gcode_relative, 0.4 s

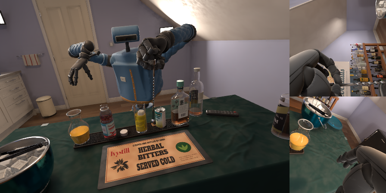R 562 1 1018, 0 0 -100, 100 0 0, 96, tips 17 -13 122, 29 106 124, 6 107 125, -18 107 121. L 668 599 1139, 60 63 -49, -80 47 -38, 0, tips 16 -37 107, 24 -51 109, 6 -45 63, -14 -43 56. Camera 1030 834 1218, -74 -57 -37, -58 81 -9

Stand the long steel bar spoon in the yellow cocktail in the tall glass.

T2 G91 G1 X-3.6 Y-26.9 Z31.8 A6.4 B-4.0 C-14.6 S0.2
